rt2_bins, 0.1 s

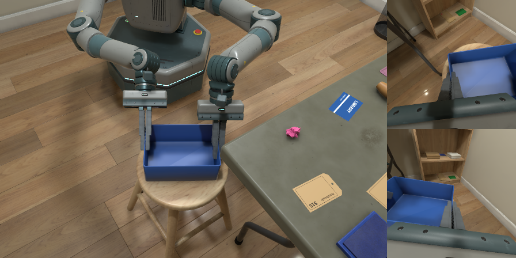R 878 189 521, 82 19 -53, 23 -97 0, 3. L 846 405 505, 49 11 -86, 23 -97 0, 3. Camera 1371 378 1295, -61 -6 -79, -18 98 6

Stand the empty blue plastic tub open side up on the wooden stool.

0 128 128 128 128 128 128 255 128 128 128 128 128 128 255
